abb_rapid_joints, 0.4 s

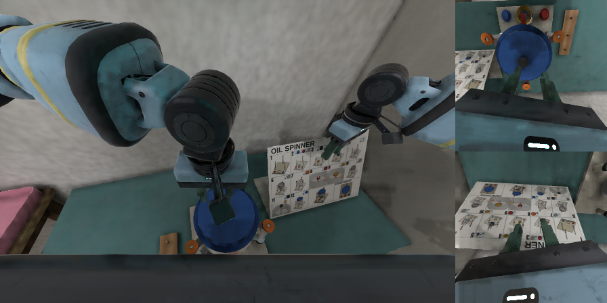R joints 107 60 -83 108 92 -97 18, 457 -319 289, 0 0 -100, -50 87 0, 38. L joints 130 18 -95 124 110 -80 103, 294 25 331, 0 0 -100, 2 100 0, 41. Torso joints 476. Base. Camera 144 0 636, 67 0 -74, 0 -100 0
T_ROB_R: MoveAbsJ [106.9,59.8,-83.0,107.5,92.0,-96.7,18.0], vmax, fine, tool0;
T_ROB_R: g_MoveTo 38.2;
T_ROB_L: MoveAbsJ [130.0,18.1,-94.6,124.2,109.9,-80.3,102.5], vmax, fine, tool0;
T_ROB_L: g_MoveTo 40.8;
Set_torso [476.1];
Set_base [0.0,0.0,0.0];

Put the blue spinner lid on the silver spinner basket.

T_ROB_R: MoveAbsJ [107.1,59.8,-82.9,107.5,92.1,-96.8,17.9], vmax, fine, tool0;
T_ROB_L: MoveAbsJ [133.4,26.2,-93.0,129.3,114.5,-82.3,99.8], vmax, fine, tool0;
T_ROB_L: g_MoveTo 60.9;
